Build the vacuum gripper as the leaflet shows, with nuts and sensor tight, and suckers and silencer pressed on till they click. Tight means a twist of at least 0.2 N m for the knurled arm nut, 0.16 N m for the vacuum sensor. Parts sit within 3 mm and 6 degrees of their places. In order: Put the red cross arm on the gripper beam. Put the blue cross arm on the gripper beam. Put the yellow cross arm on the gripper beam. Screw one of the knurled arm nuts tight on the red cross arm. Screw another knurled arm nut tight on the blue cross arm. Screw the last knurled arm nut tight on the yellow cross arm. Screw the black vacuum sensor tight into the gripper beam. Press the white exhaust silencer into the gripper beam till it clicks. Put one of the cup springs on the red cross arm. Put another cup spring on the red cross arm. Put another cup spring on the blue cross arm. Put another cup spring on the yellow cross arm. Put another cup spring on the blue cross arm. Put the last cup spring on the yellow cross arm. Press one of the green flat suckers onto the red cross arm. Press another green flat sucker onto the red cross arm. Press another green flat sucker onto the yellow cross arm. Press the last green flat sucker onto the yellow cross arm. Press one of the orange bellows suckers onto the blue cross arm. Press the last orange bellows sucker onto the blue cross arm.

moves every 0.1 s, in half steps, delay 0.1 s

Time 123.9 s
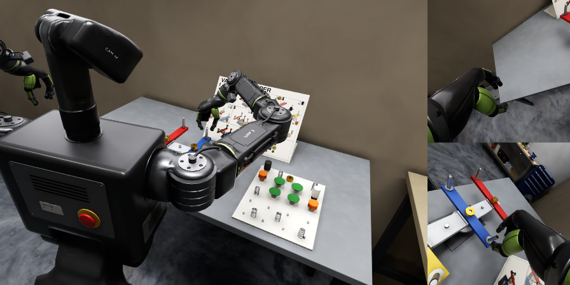C532 R502630483500600500400500508015t515526624i515568625m507544571r490540565l478540558e547586414 L359600466500600500475500403042t515481624i523424625m506424625r490460566l479461559e310586389

R502490496r500500501
R502470496m500500502
R498454491t500499500i500501500
R490458477500496500500e506476492
R482472460500490500500t500496500i500503500m500500502e515482484
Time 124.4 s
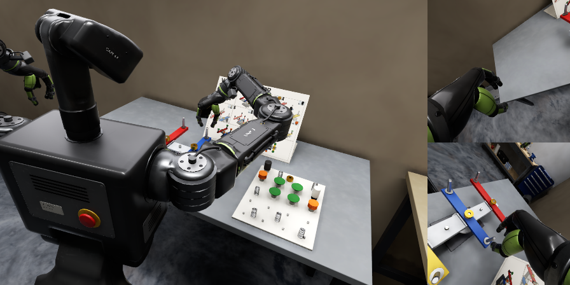C532 R502623482500600501400500508016t515525624i515569625m507544573r490540566l478539559e548583413 L359600466500600500475500403042t515481624i523424625m506424625r490460566l479461559e310586389

R472494439500480500500e519496482
R467514425499472501500t500495500i500505500e522510480
R465532423499470501500e519516482
R471542432500474500500
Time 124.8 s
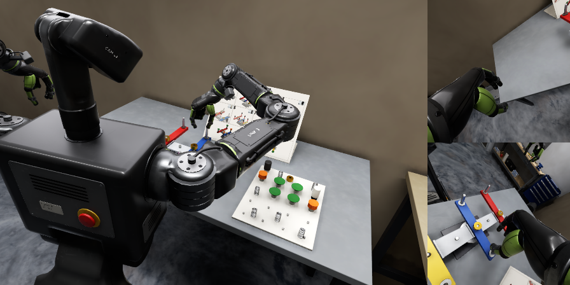C532 R495624469500600501400500492022t515521624i515573625m507544575r490540566l478539559e553583408 L359600466500600500475500403042t515481624i523424625m506424625r490460566l479461559e310585389

R480550454500484500500
R490548474
R498540489
R502528496
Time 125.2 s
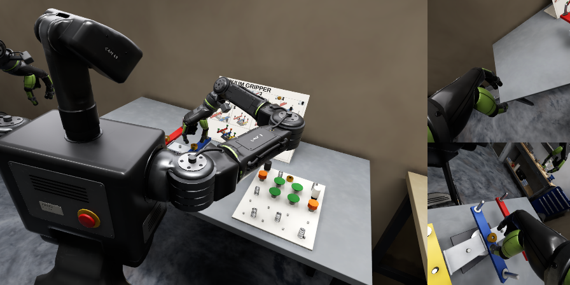C532 R491634461501600501402501482024t515520624i515575625m507544575r490540566l478539559e555588407 L359600466500600500475500403042t515481624i523424625m506424625r490460566l479461559e310585389

R501514499
hold
R500498497
hold
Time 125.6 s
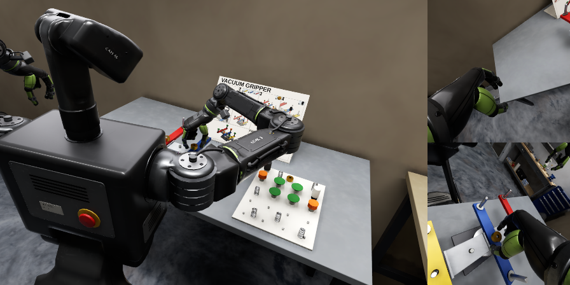C532 R491637461500600500402500482024t515520624i515575625m507544575r490540566l478539559e555590407 L359600466500600500475500403042t515481624i523424625m506424625r490460566l479461559e310585389

hold
R513498499
R522496504
R526496520
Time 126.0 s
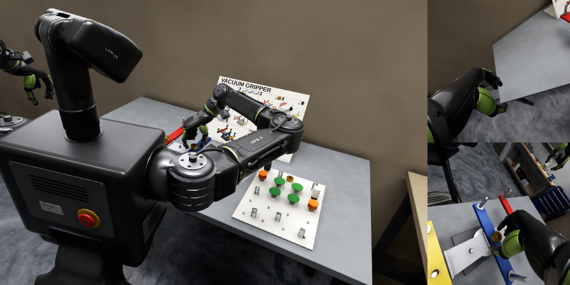C532 R493637461500600501402500482024t515520624i515575625m507544575r490540566l478539559e555590406 L359600466500600500475500403042t515481624i523424625m506424625r490460566l479461559e310585389

R527498532
R539500524i500495500e494494503
R548500502i500493499
R541500474i501492499
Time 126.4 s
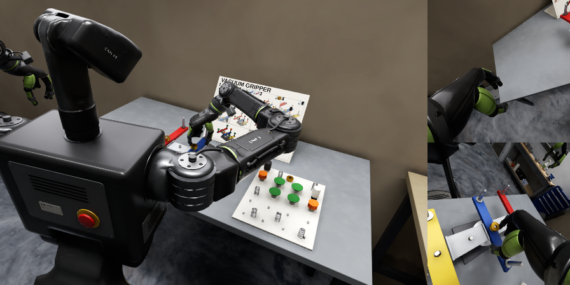C532 R499637466500600501402500482028t515520624i514580626m507544575r490540566l478539559e555589407 L358600466501600500475500403042t515481624i523424625m506424625r490460566l479461559e310585389

R522500453500500500500i502491499
R491500449
R465498467i501500501
R456498499i500503501
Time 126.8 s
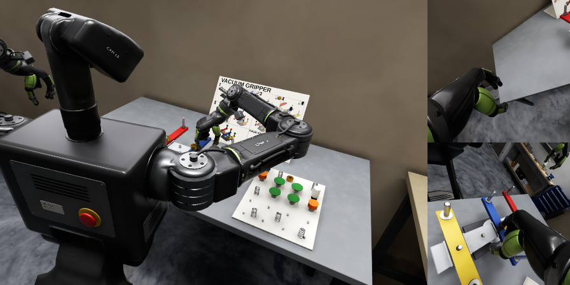C532 R501637458500600501401500483023t515519624i516570625m507544575r490540566l478539559e559590401 L359599465500600500474500403042t515481624i523424625m506424625r490460566l479461559e310585389

R462500527i499504501
R487500545i498508501
R513500556i498507501e479498527
R537502534i498498499e494494503
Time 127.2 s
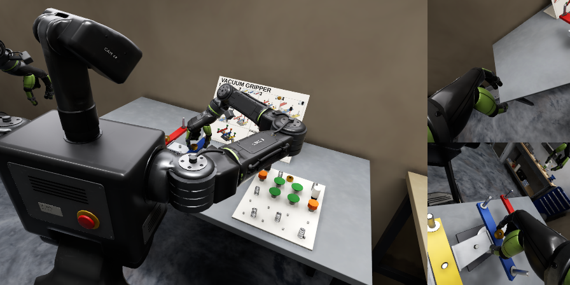C532 R495637463500600500402500482027t515520624i516580626m507544575r490540566l478539559e554590408 L359599465501600500475500403042t515481624i523424625m506424625r490460566l479461559e310585389

R549500504i499495499
R541498471i499495499
R521498451i500494499
R490498450i501497500
